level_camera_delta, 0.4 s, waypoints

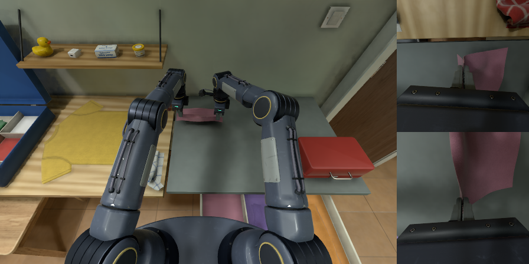R 101 651 604, 0 100 1, 12 -1 99, 3. L -93 652 627, 0 100 0, 12 0 99, 2. Base. Head 0 52. Camera 1536, 0 79 61, 100 0 0

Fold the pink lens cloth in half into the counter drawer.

R501452490500501500497 L499451492500502500498 B500500500 E500500
